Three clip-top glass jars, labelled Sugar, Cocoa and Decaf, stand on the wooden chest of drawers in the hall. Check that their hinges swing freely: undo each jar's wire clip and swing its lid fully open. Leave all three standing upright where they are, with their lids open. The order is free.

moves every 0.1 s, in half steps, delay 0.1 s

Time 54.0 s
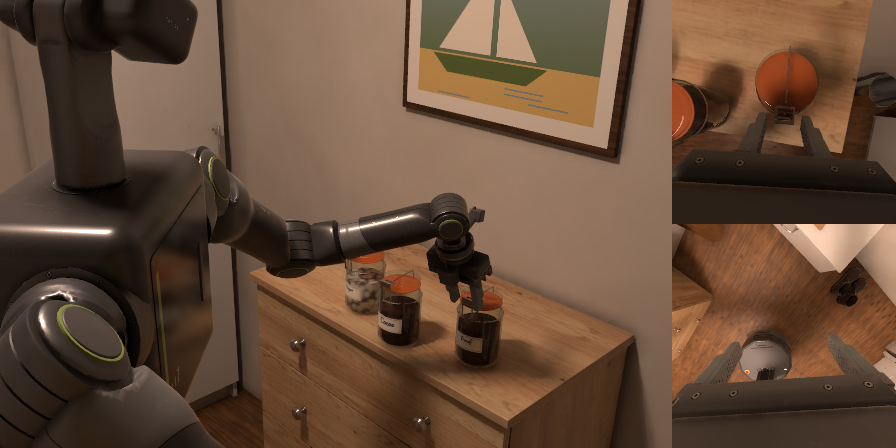C523 R577671368500600500492500400110e508641365 L566674567526593527572500431042e480640558

L496496499503502499474
hold
L497498497500500500500
hold
hold
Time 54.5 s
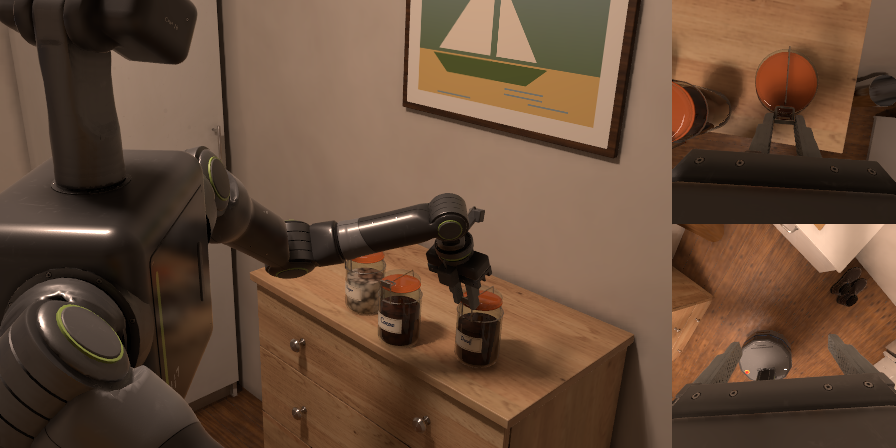C523 R577671368500600500492500400110e508641365 L566674567526593527572500430025e480640558

hold
L496500499504500495500
L496504499511500487500
L495504496520500482500
L492506493524498477500
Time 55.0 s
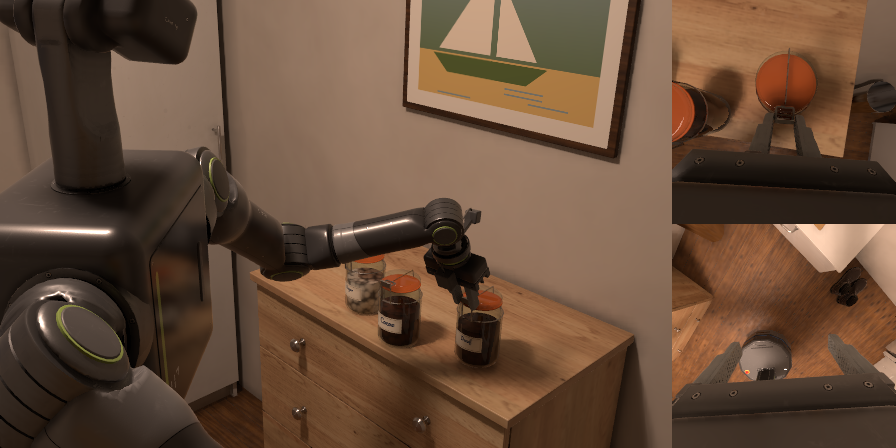C523 R577671368500600500492500400110e508641365 L565674567532589533572500430025e478642558

L490506492525500475500
L488506491525500475500
L489506489525500475500
L491506490525500475509
L490504492526500476490
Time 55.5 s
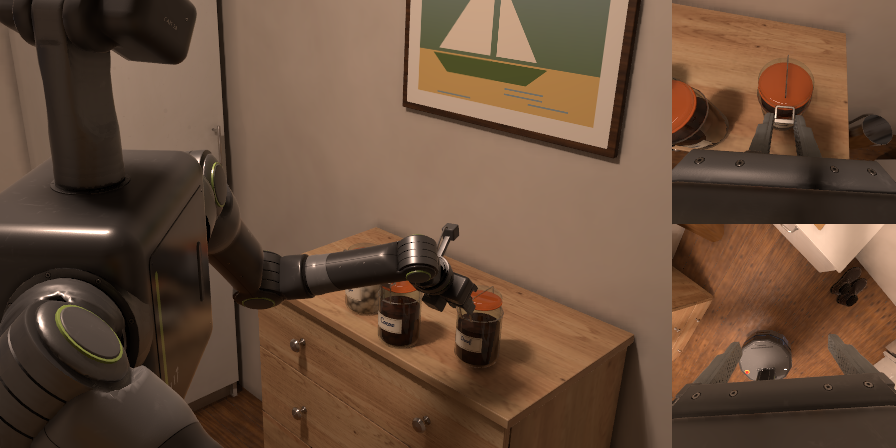C523 R577671368500600500492500400110e508641365 L563675565551568553572500430025e466653552

L490504492526500476490
L490504492524500477509
L491504490521500480500
L487510489
L486516486
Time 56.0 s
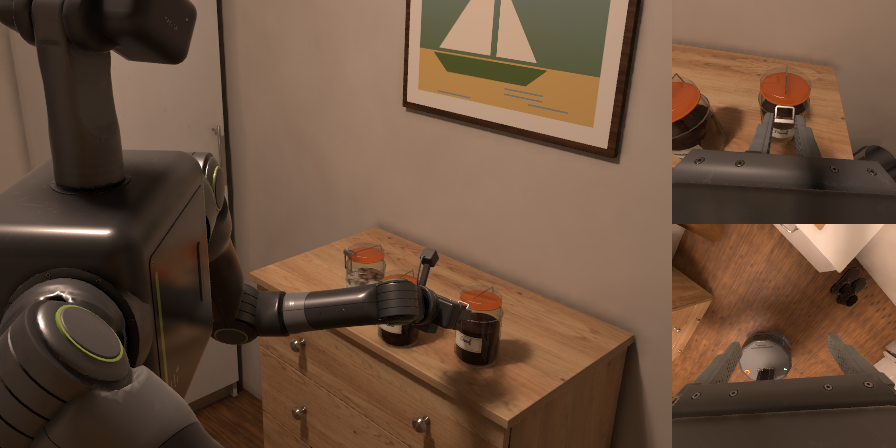C523 R577671368500600500492500400110e508641365 L562676563563543565572500431026e456663540

L487524489
L491528490497500501500
L494528493497500503500
L497522497
L498514499497500501500
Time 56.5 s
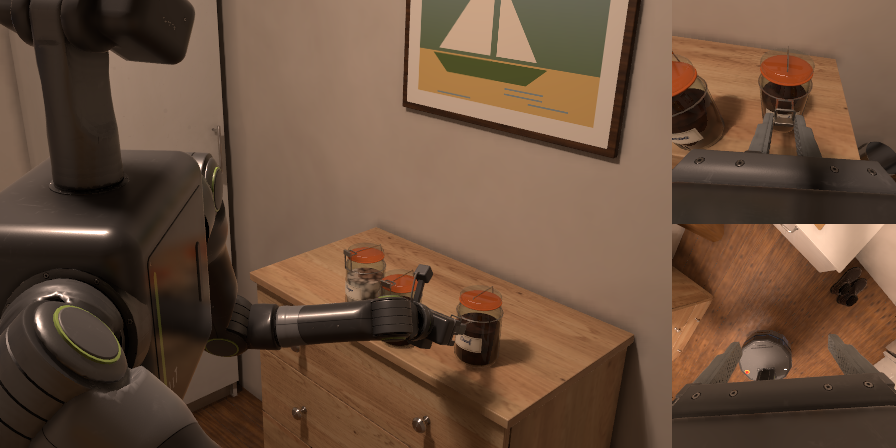C523 R577671368500600500492500400110e508641365 L559683561562545564572500430026e453666536

L500508500497500501514
L500502500499500502508
hold
L498498499
hold
